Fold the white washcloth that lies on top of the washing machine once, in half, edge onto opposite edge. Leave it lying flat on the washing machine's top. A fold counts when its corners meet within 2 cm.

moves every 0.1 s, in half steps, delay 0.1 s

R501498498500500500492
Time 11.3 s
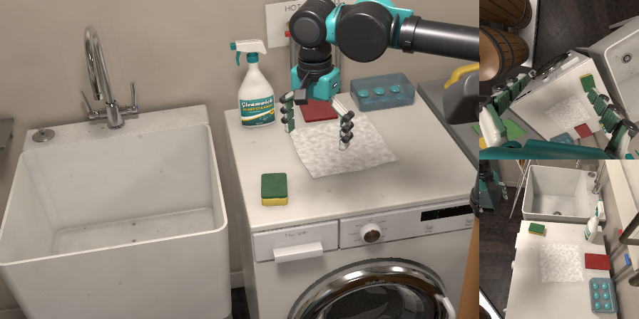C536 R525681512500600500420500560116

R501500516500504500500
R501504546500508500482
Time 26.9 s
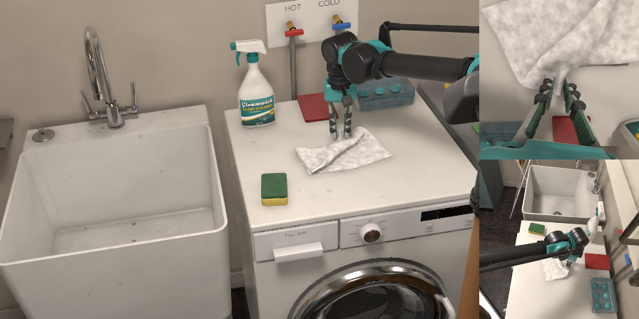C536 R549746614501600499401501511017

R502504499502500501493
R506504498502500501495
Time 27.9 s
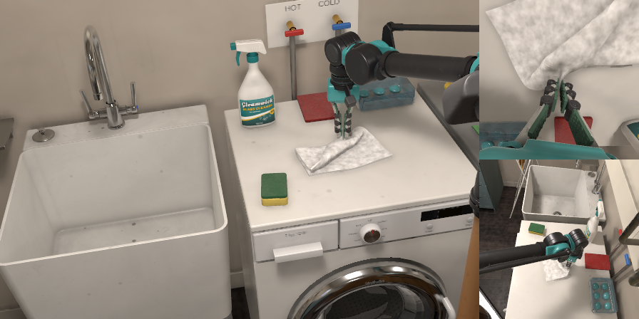C536 R551746614500600500401500511005

R506468494506522506500
R510456491509530508500
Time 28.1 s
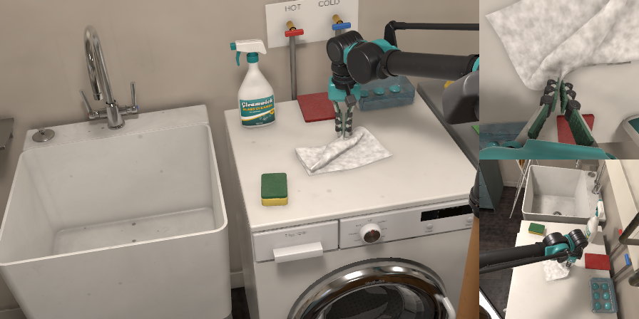C536 R552744614499600501401498517005

R513452488509534508500
R516454485507534508500
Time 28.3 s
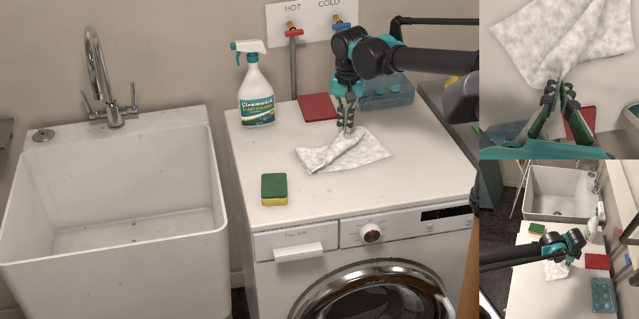C536 R553740613496600505404495528005

R519458480507534510500
R522466477509534510500
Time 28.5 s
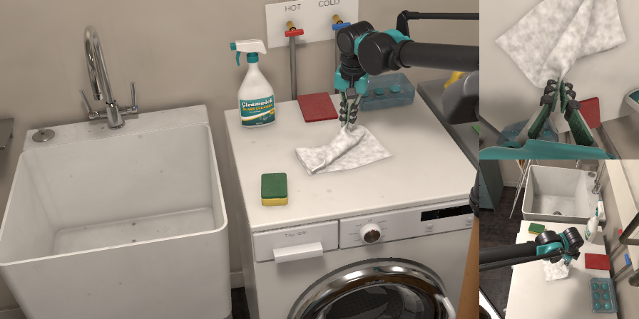C536 R555735611493599508409491540005

R524472476509532508500
R516482485504520505500
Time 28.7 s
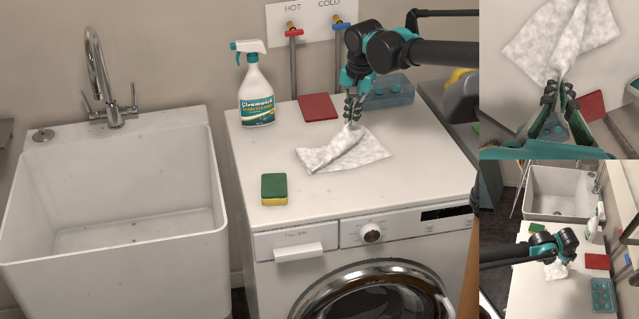C536 R557732609491599512415486551005

hold
hold
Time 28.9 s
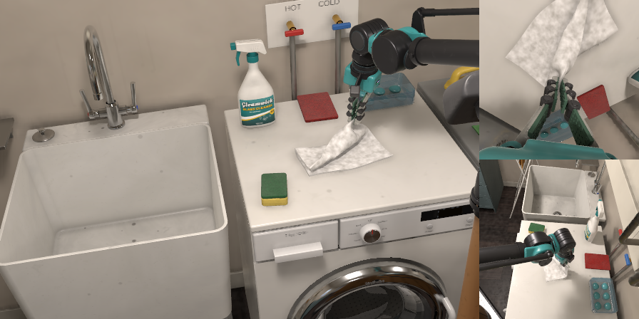C536 R559730608490599514419484556005

hold
R512492486505514503500
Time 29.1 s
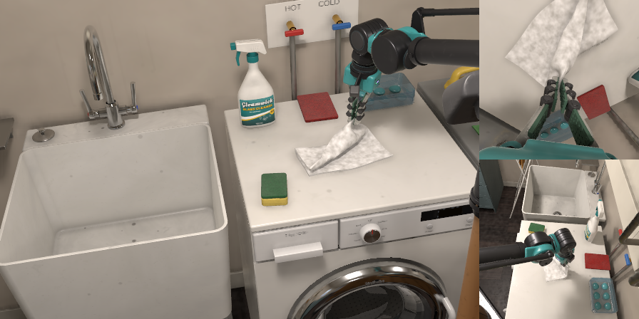C536 R558731608490599514419484556005

R525490473509530508500
R531492470509536510500
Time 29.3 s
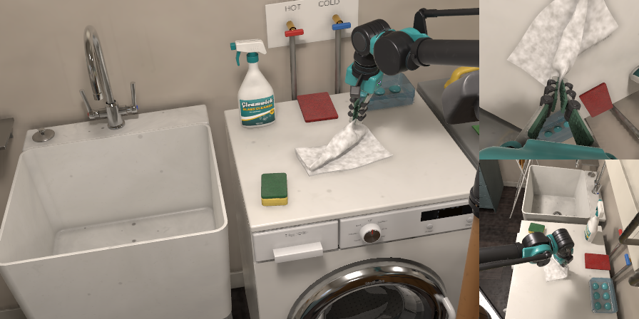C536 R560730606490598517423482561005

R531500472507536508500
R529508472507536508500
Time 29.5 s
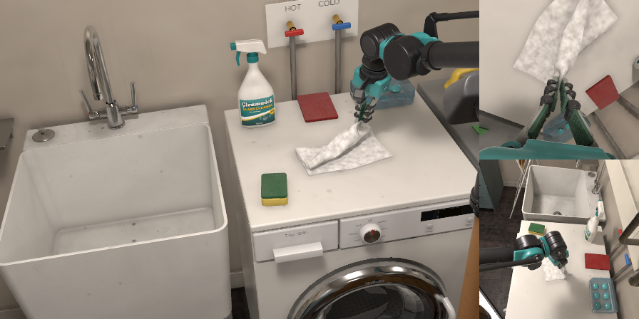C536 R564730603489597521433477571005

R527514473509536508500
R523520474509536510500
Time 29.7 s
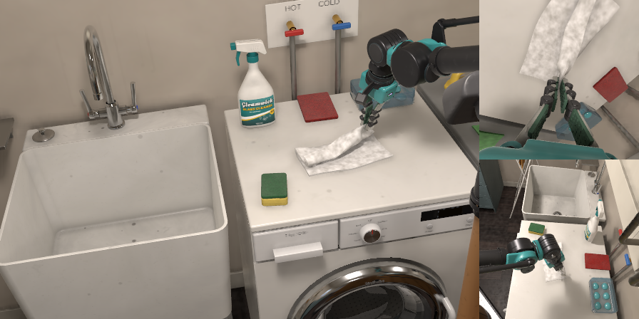C536 R567732600489596525444473578005

R522524477509536510500
R518528482507534508500
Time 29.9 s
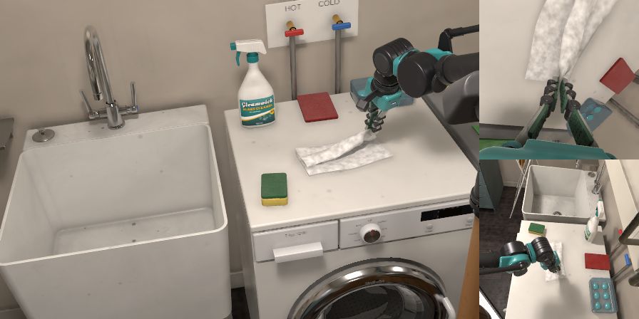C536 R569734598489595531457468584005

R514532485507534508500
R509532489506526506500
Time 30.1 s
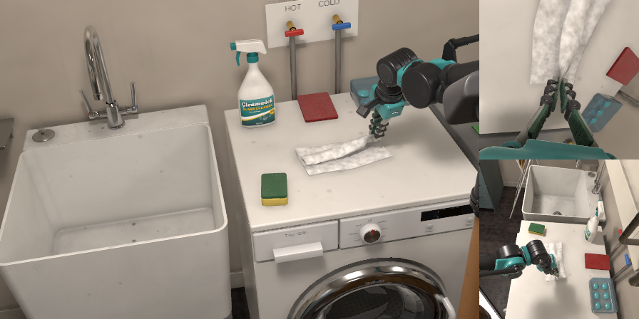C536 R571738596490593534469464588005

R504528493503516503517
R501514498489508499500
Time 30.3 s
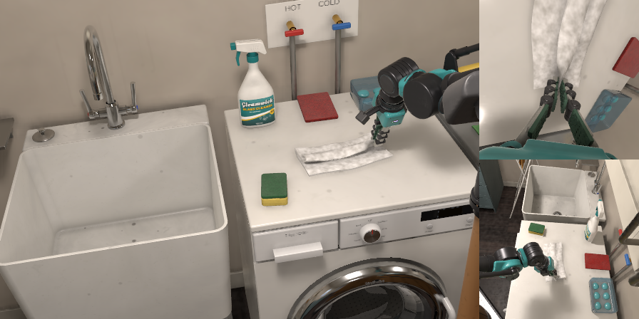C536 R572741595491592537476462589005

R500502500478504496531
R500496500471500494500
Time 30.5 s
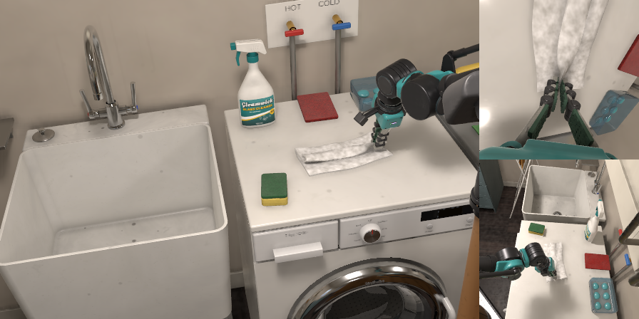C536 R572743595493594532480467592006

R501496498469500493500
R502496493467500493500
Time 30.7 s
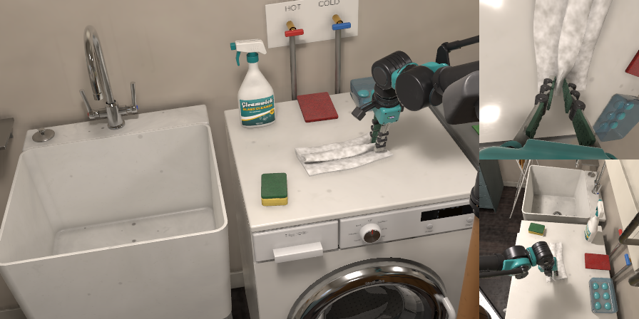C536 R572743595495598521479478595023

R503496489469500495500
R502496491482500495500
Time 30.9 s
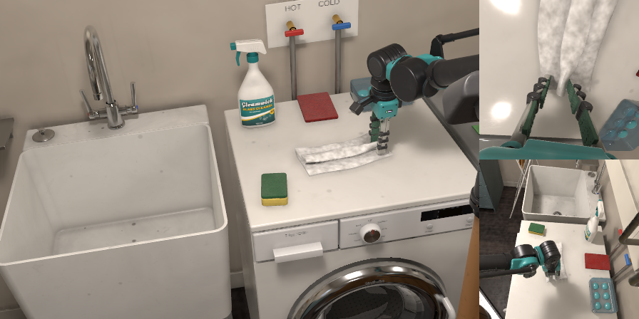C536 R572743595498600509479490597036

R501496496
hold
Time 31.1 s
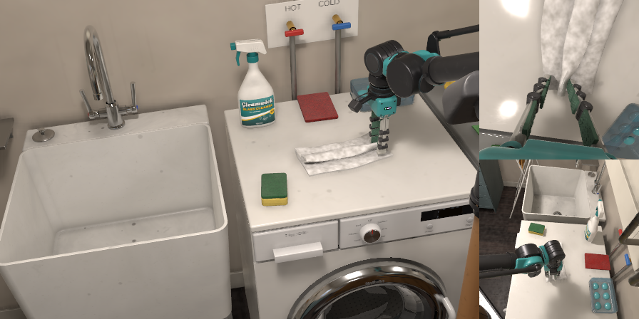C536 R572743594499600504478496598036

hold
R506496477
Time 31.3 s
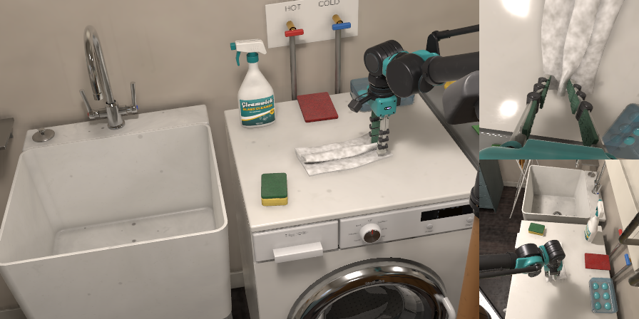C536 R572743594499600504478496598036

R510494457
R513494446
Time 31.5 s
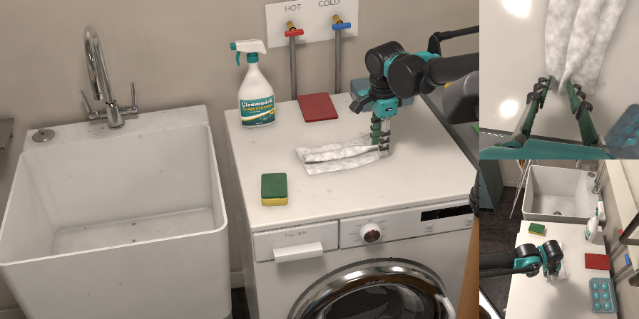C536 R573743591499600504478496598036

R512494442
R513490433
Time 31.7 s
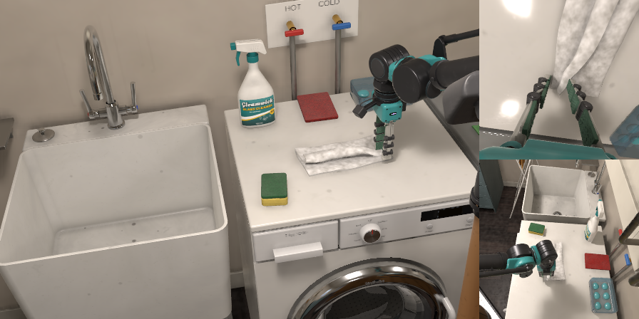C536 R574743585499600504478495598036

R514478429502500501540
R514450437509500502540
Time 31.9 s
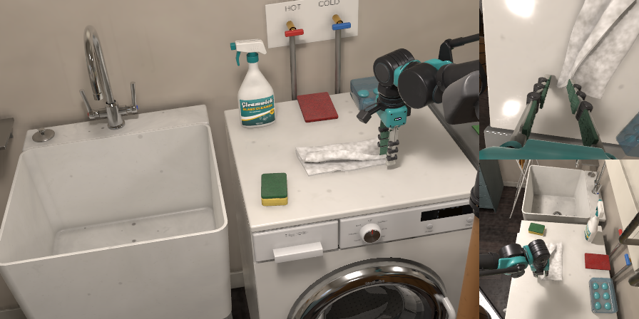C536 R576741578499600505478495598036

R511422453513500502540
R507410469514500504540
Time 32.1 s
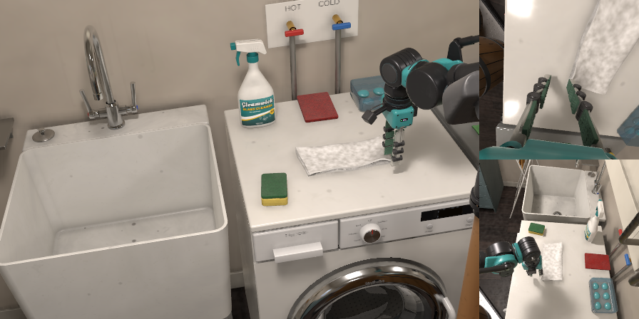C536 R577735571498600509478491597036

R504410480514500504540
R502420491511500503540
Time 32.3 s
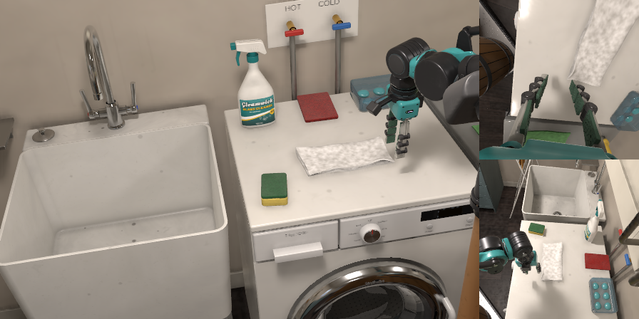C536 R578725568497599514479485597054

R501436496509500502540
R501464498504500501540
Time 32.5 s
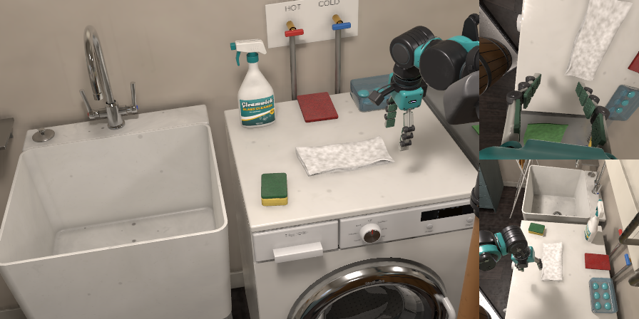C536 R578717568496598518479481596081

R500488500502500499528
R500498500500500500500
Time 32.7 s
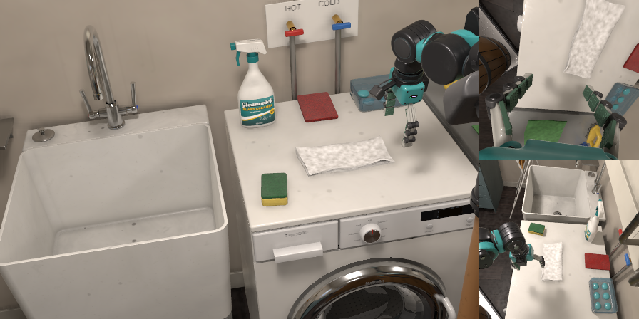C536 R578714567496598519479480596109

hold
R502496499
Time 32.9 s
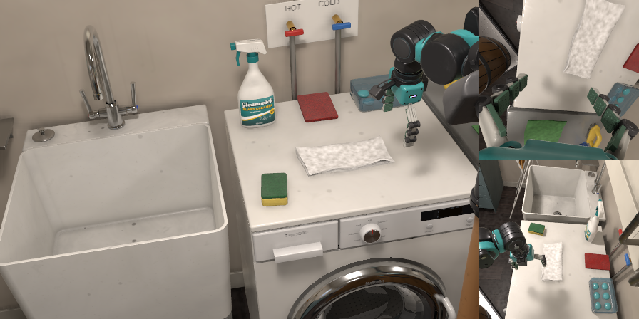C536 R578714568496598519479480596116

hold
hold
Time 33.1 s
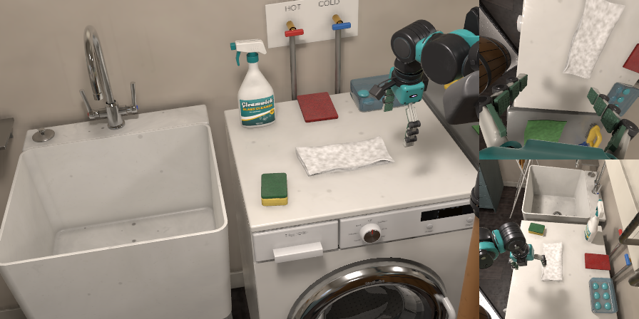C536 R578714568496598519479480596116

hold
hold
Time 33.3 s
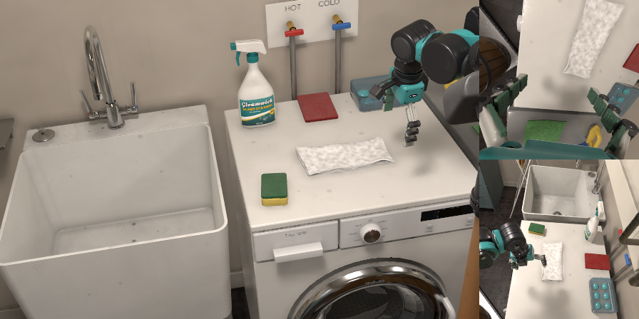C536 R578714568496598519479480596116

hold
hold
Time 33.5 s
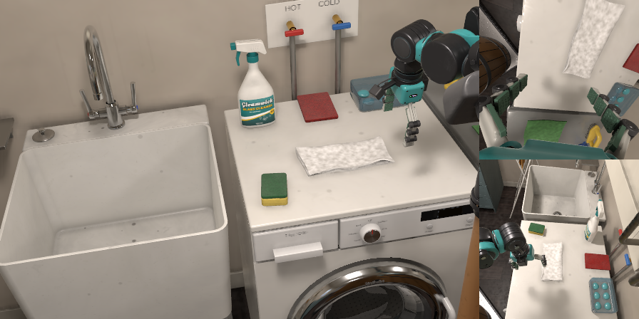C536 R578714568496598519479480596116

hold
hold
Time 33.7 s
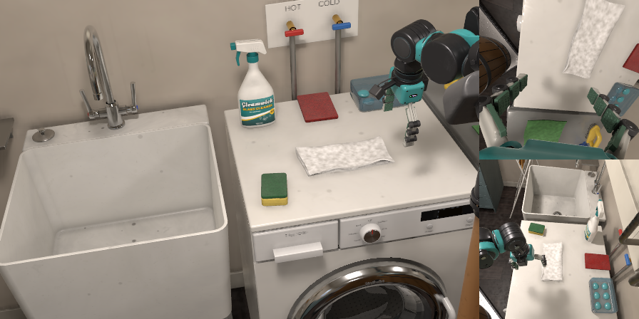C536 R578714568496598519479480596116

hold
hold
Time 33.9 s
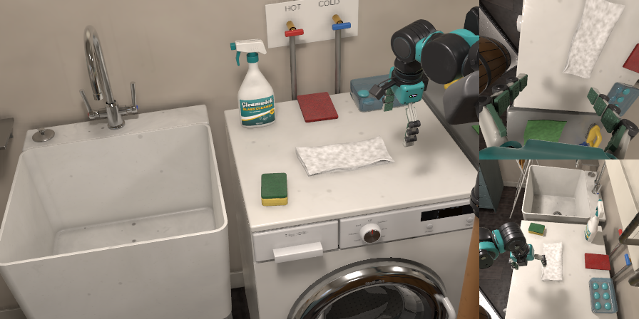C536 R578714568496598519479480596116

done
